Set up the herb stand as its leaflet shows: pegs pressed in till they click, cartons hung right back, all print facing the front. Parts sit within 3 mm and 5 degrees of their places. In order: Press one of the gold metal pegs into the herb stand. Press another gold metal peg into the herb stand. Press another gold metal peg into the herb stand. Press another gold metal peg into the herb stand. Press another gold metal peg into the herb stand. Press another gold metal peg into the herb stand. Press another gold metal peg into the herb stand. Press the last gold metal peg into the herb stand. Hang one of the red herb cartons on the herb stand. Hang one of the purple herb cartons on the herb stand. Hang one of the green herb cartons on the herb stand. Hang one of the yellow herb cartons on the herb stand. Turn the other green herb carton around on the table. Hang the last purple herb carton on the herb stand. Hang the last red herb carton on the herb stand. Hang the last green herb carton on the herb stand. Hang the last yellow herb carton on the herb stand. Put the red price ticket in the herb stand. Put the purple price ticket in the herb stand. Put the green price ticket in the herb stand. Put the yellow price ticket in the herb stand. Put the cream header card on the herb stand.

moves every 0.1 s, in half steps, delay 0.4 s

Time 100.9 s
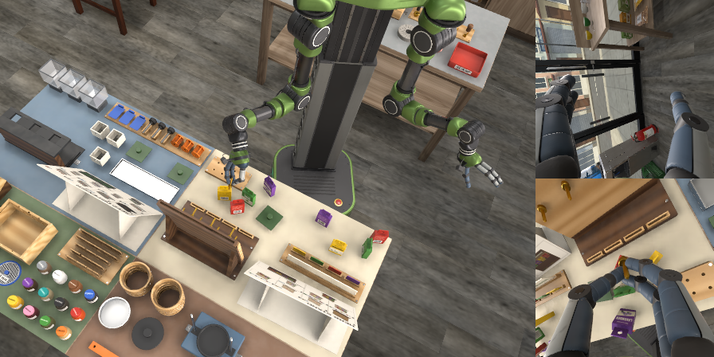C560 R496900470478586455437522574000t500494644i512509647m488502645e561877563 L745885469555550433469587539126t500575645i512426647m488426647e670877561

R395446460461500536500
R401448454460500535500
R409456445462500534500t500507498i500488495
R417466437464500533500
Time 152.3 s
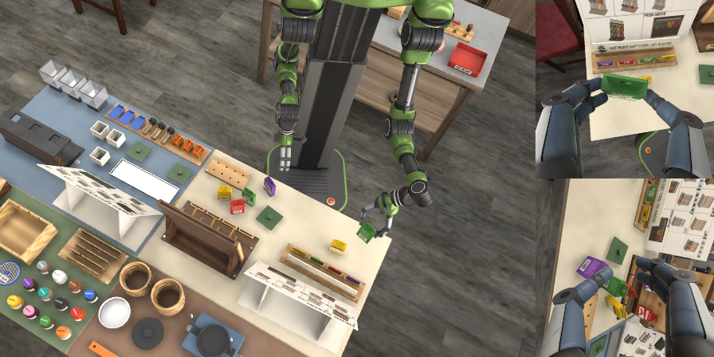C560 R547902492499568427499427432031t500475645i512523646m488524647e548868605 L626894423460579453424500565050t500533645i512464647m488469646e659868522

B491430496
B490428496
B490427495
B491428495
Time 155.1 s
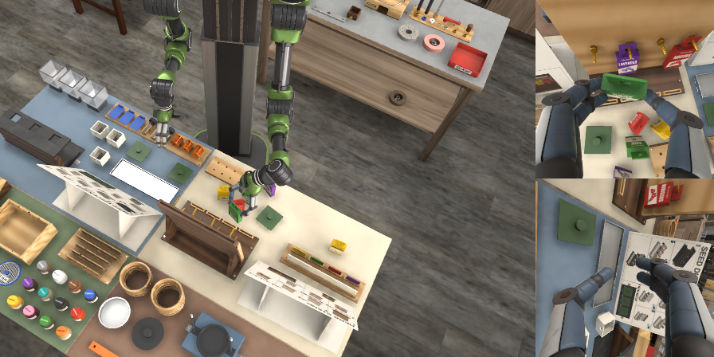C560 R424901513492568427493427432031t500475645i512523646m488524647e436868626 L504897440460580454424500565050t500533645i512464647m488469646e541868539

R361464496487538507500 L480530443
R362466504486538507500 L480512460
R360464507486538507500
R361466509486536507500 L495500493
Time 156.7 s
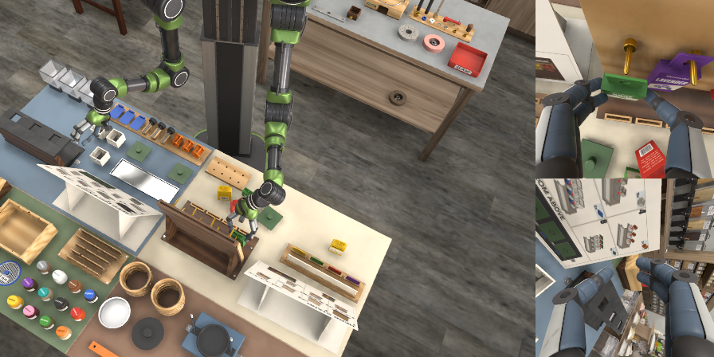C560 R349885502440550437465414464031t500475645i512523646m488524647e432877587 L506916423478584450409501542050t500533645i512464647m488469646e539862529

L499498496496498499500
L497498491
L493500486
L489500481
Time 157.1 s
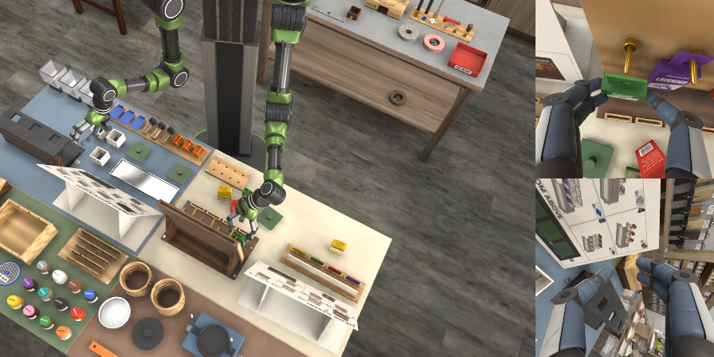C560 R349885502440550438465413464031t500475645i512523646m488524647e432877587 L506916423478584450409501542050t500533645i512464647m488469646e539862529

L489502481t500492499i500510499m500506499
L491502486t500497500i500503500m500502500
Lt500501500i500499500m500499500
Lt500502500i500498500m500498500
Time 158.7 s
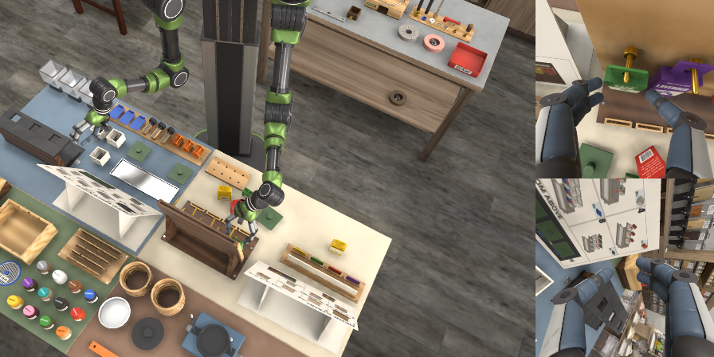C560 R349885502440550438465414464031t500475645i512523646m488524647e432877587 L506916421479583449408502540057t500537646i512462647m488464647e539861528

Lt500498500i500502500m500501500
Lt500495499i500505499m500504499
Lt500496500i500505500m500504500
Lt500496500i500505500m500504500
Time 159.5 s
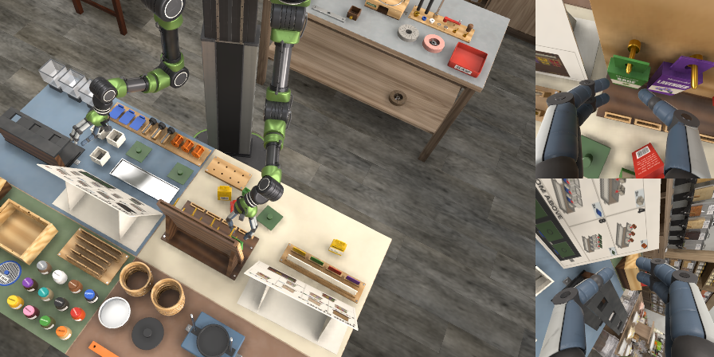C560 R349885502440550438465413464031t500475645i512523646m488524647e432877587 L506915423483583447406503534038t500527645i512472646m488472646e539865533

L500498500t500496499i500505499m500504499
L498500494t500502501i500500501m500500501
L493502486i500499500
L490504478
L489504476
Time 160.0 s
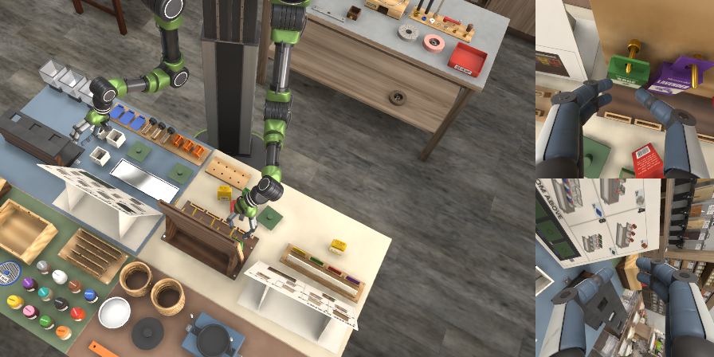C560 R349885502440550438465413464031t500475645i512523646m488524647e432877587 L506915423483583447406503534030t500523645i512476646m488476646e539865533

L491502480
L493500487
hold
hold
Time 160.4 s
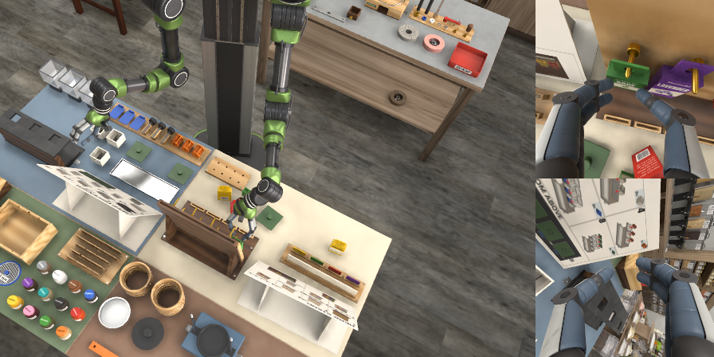C560 R349885502440550438465413464031t500475645i512523646m488524647e432877587 L505915421483583447406503534032t500525646i512476646m488476647e538863531

hold
L505496515
L513492531t500504500i500496501m500497500
L522488556497494499500t500512500i500488501m500488500
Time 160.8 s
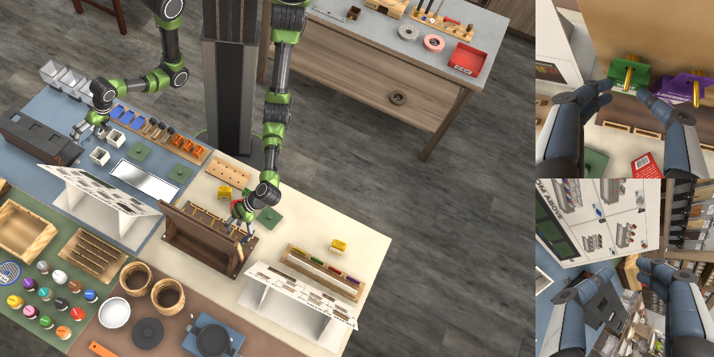C560 R349885502440550438465413464031t500475645i512523646m488524647e432877587 L504916418483583447406503534032t500525646i512476646m488476647e538861528

L526484574494490500500t500516500i500484500m500484500
L507484587485480501500
L481482591478474499500
L452480599472468499500
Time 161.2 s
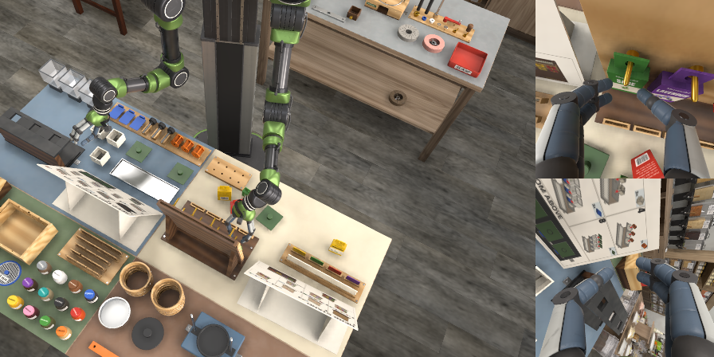C560 R349885502440550438465414464031t500475645i512523646m488524647e432877587 L505915421483583447406503534036t500527646i512474647m488474647e538862530

L436476607472468499500
L431474618472472499500
L433474623477476500500
L441478627482480502500
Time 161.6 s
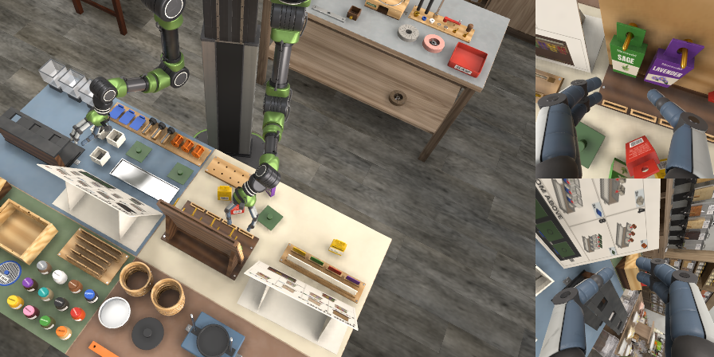C560 R349885502440550438465413464031t500475645i512523646m488524647e432877587 L505913433490579439403505524064t500541646i512460647m488460647e539871546

L448484631489484504500
L462492634494488506500
L476500636498490507500
L493512636501492508500
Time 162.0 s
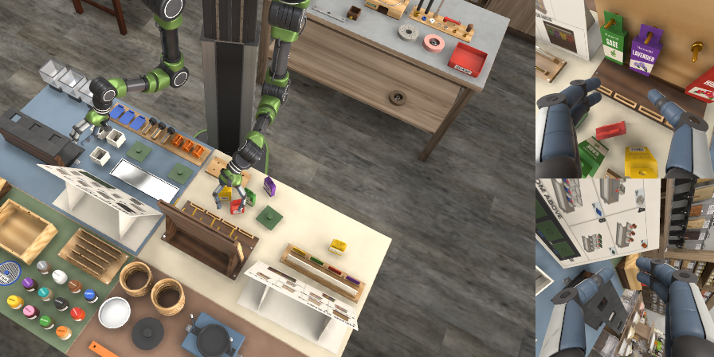C560 R349885502440550438465413464031t500475645i512523646m488524647e432877587 L494909451501569428401509507065t500542646i512459647m488460647e539876569

L502526633503492509500
L506546619506490511500
L502558597505488509500
L500562555505490507500
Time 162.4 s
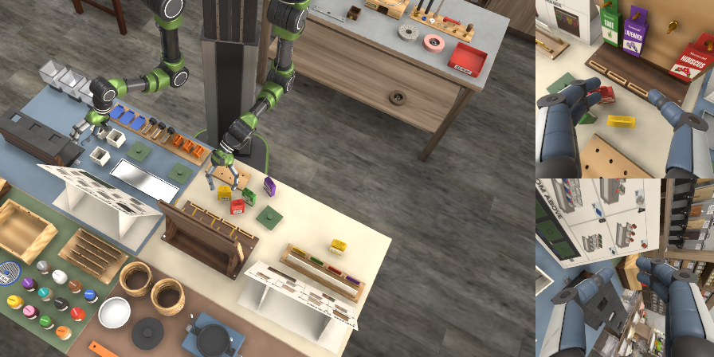C560 R349885502440550438465413464031t500475645i512523646m488524647e432877587 L488908471505567426400506499065t500542646i512459647m488460647e545877586

L498554518
L499538496
L499520492
hold
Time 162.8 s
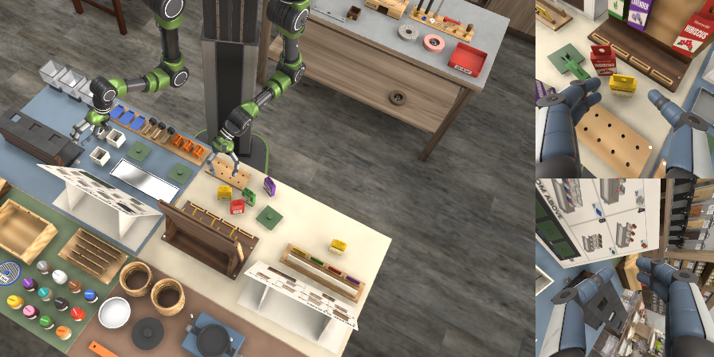C560 R349885502440550438465413464031t500475645i512523646m488524647e431877587 L488915490506569428400501494065t500542646i512459647m488460647e556874597

hold
hold
hold
L505508496
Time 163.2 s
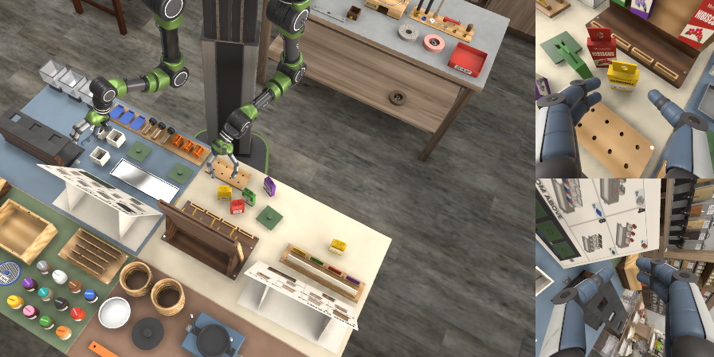C560 R349885502440550438465414464031t500475645i512523646m488524647e431877587 L488921490506570428400500492065t500542646i512459647m488460647e557874597

L507516489498502501500
L508526480
L507532472
L506540464
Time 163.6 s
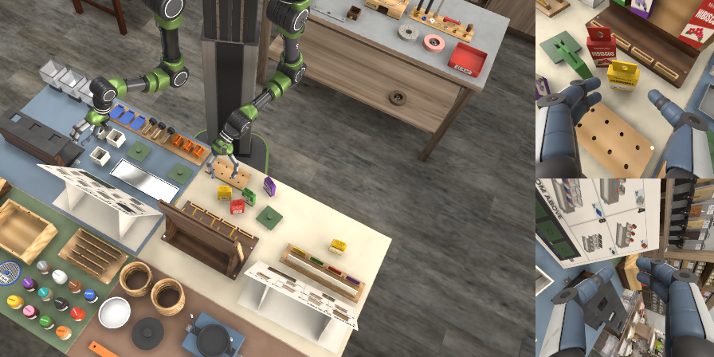C560 R349885502440550438465413464031t500475645i512523646m488524647e431877587 L488921490506570429400500492065t500542646i512459647m488460647e557874597

L504542458
L504536463
L503528471
L503516484
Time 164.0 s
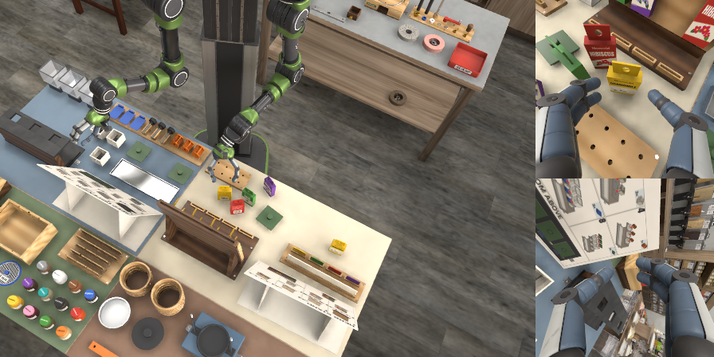C560 R349885502440550438465413464031t500475645i512523646m488524647e431877587 L489925486505569428400500493065t500542646i512459647m488460647e555874597

hold
hold
Lt500496500i500504500m500504500
Lt500488500i500512500m500512500
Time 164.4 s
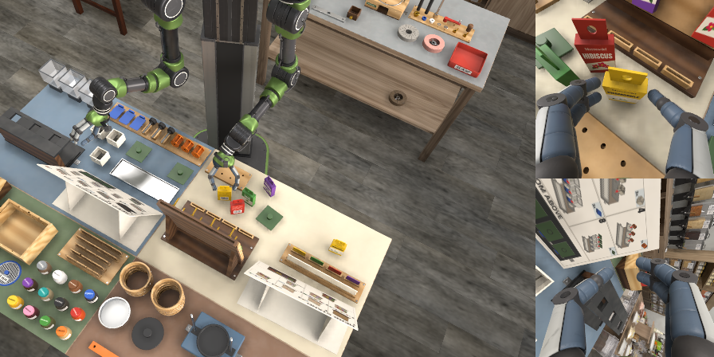C560 R349885502440550438465414464031t500475645i512523646m488524647e431877587 L489931480505569428400500493065t500542646i512459647m488460647e551875593

Lt500488500i500512500
Lt500497499i500502499m500502499
Lt500495498i500505499m500501499
Lt500491497i500509498m500503498
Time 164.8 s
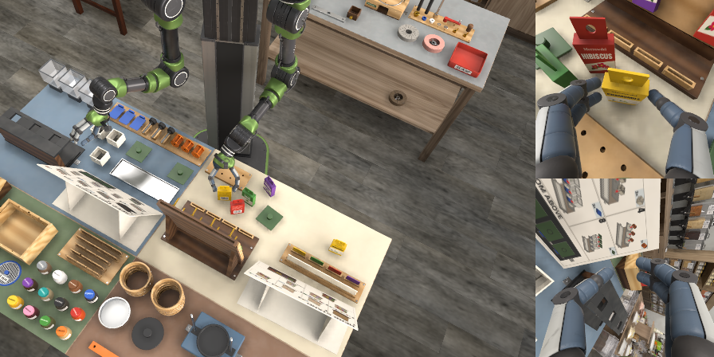C560 R349885502440550438465413464031t500475645i512523646m488524647e432877587 L489932480505569428400500493061t500540646i512461647m488461647e550876592

L501494502t500491498m500505499
L501476502t500490498i500513498m500507499
L500452500500502500500
L492434496502508499500
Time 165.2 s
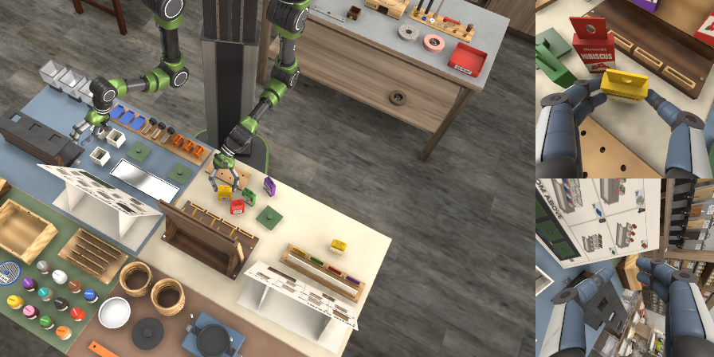C560 R349885502440550438465413464031t500475645i512523646m488524647e431877587 L489932480505569428400500493052t500534645i512464647m488468646e550876592

L482428485504518501500
L461438456507530502500
L445450422509540501500
L448462389510548499500
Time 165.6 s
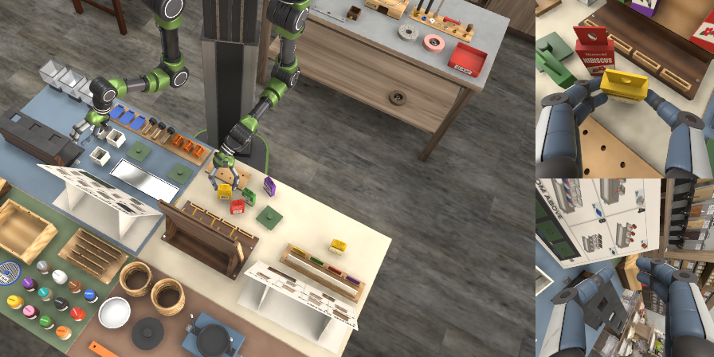C560 R349885502440550438465413464031t500475645i512523646m488524647e431877587 L489928480505569428400500493050t500533645i512464647m488469646e551875593

L458468369508550497500
L465476364508548497500
L465484370506542498500
L463494390504532499500
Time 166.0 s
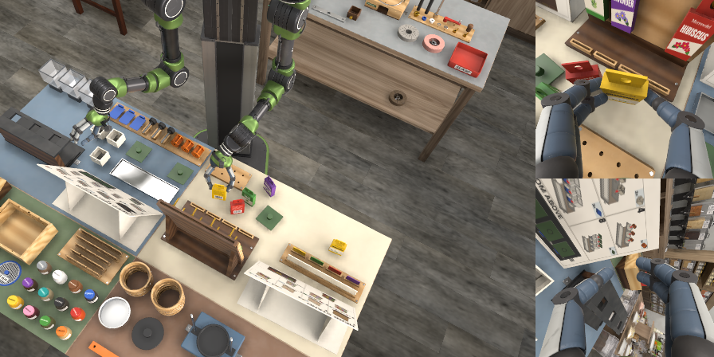C560 R349885502440550438465413464031t500475645i512523646m488524647e431877587 L483919472493572431400500509050t500533645i512464647m488469646e546876588

L466500415501520497500
L474502445
hold
L494500489
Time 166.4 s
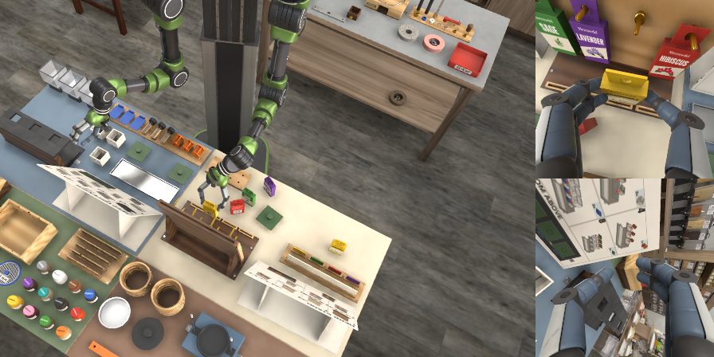C560 R349885502440550438465414464031t500475645i512523646m488524647e432877587 L477916451478575437406500534050t500533645i512464647m488469646e536875564

hold
hold
hold
L497500497504496499500
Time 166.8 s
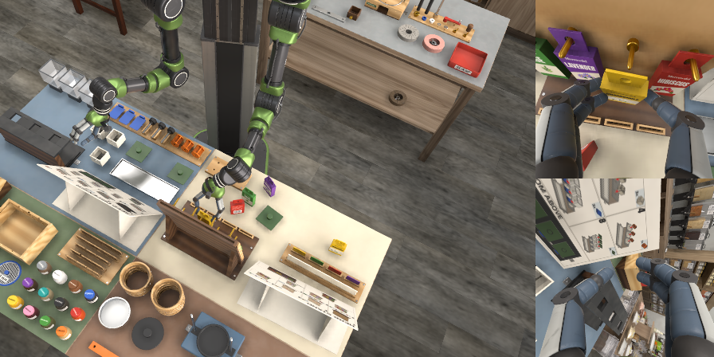C560 R349885502440550438465414464031t500475645i512523646m488524647e432877587 L473916442475575439408501540050t500533645i512464647m488469646e532872551

L491500493507494495500
L486500486507494495500
L485502482505496496500
L486502479
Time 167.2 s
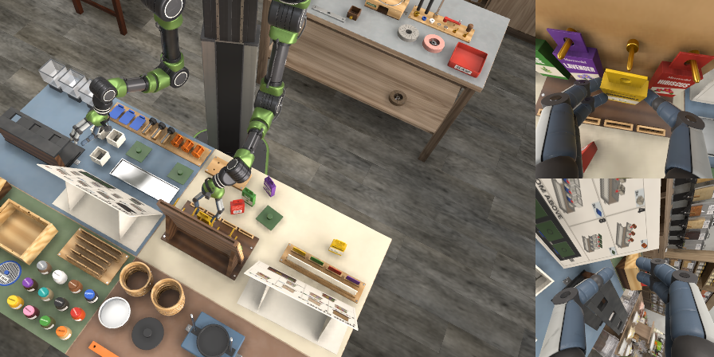C560 R349885502440550438465413464031t500475645i512523646m488524647e432877587 L472916441475575439408501540050t500533645i512464647m488469646e532871550

L488502479t500493499i500509499m500505499
L493502486t500498500i500503500m500502500
Lt500501500i500499500m500499500
Lt500502500i500498500m500498500
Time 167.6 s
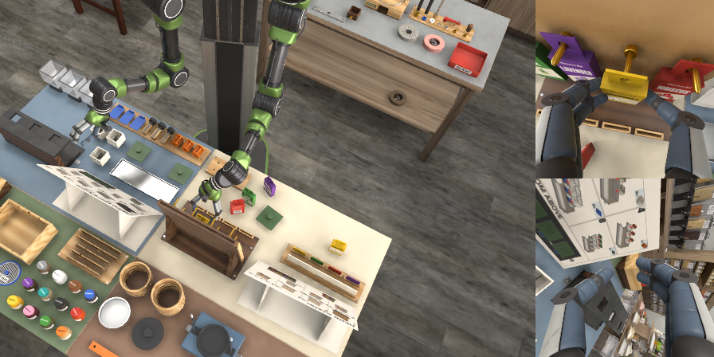C560 R349885502440550438465413464031t500475645i512523646m488524647e432877587 L470917439478578441407502537050t500533645i512464647m488469646e530870547

Lt500503500i500497500m500496500
Lt500503500i500497500m500496500
hold
Lt500502500i500501500m500496500
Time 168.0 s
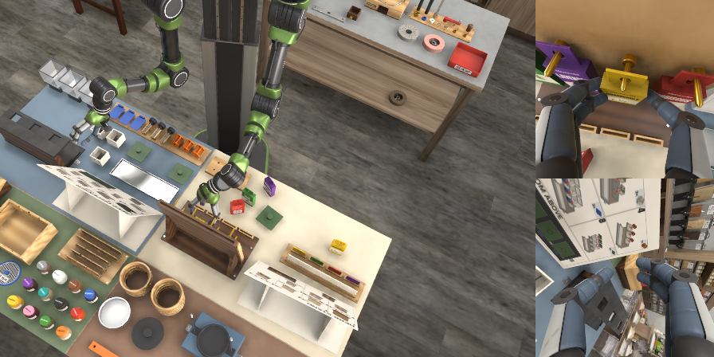C560 R349885502440550438465414464031t500475645i512523646m488524647e432877587 L469918436478578441407502537052t500535645i512463647m488469646e528869543

L504498505
L514494521i500501500
L524490538t500496501i500504500m500504501
L522488537500498500500i500505500
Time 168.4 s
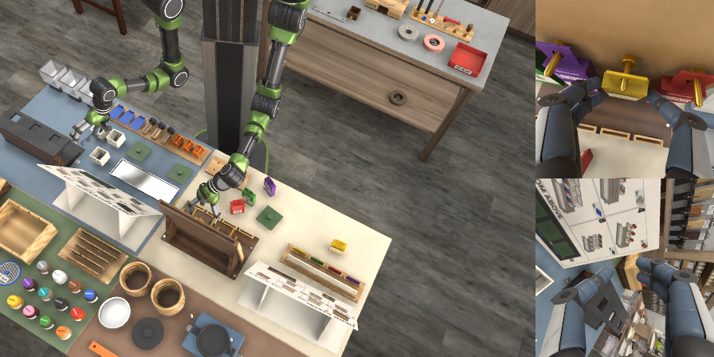C560 R349885502440550438465413464031t500475645i512523646m488524647e432877587 L469918436478578441407502537058t500538645i512460647m488465646e528868543

L514488523500496500500t500495500m500505500
L505490509t500496500i500505500m500504500
Li500502499
Lt500494499i500505499m500505499
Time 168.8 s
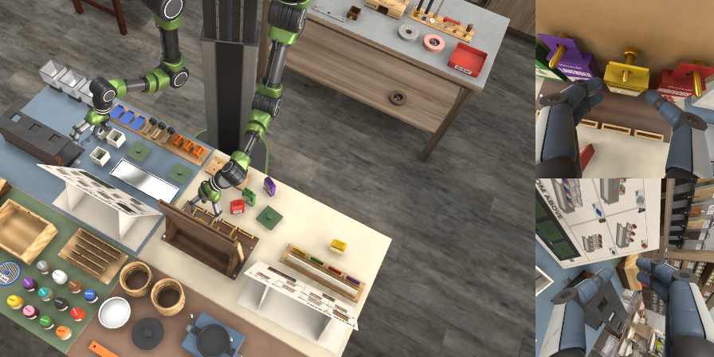C560 R349885502440550438465414464031t500475645i512523646m488524647e432877587 L471917439478578441407502537056t500537645i512463647m488464647e529870546

Lt500498500i500502500m500502500
Lt500495499i500504500m500504499
Lt500496500i500504500m500505500
Li500505500
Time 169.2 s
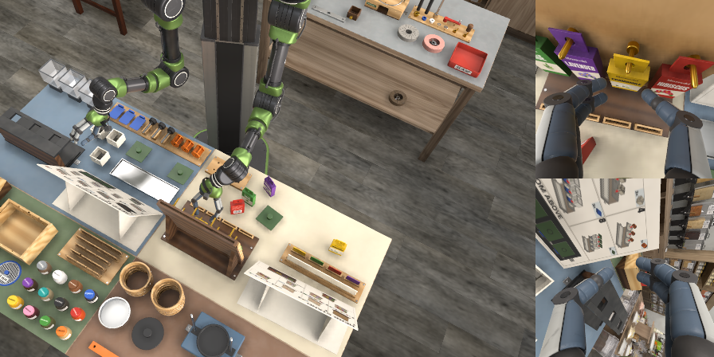C560 R349885502440550438465413464031t500475645i512523646m488524647e432877587 L472916441479578441406502535047t500532645i512468646m488469647e530871549

Li500504500
Lt500498500i500502500
Lt500494499i500504499m500504499
Lt500499500i500501500m500501500
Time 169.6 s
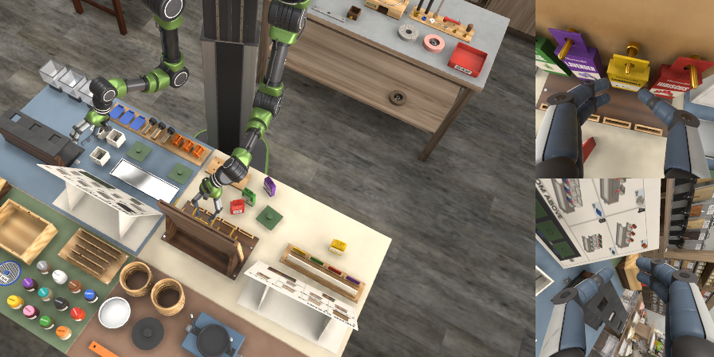C560 R349885502440550438465413464031t500475645i512523646m488524647e432877587 L472916441479578441406502535039t500527645i512471646m488473646e530871549

Lt500496499i500504499m500504499
L498500494t500503501i500500501m500499501
L495502485
L490504478t500503501
L489504476
